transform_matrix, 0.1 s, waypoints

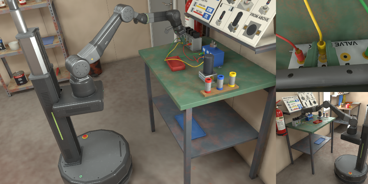R 799 304 912, 33 5 -94, -15 99 0, 14. Base. Camera 340 -1280 1570, 4 84 -54, 99 -12 -11
matrix: -0.931 -0.150 0.333 0.799 -0.142 0.989 0.046 0.304 -0.336 -0.004 -0.942 0.912; gripper: 0.014
base: 0.000 0.000 0.000

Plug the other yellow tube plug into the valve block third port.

matrix: -0.930 -0.156 0.332 0.809 -0.147 0.988 0.051 0.306 -0.336 -0.002 -0.942 0.911; gripper: 0.000
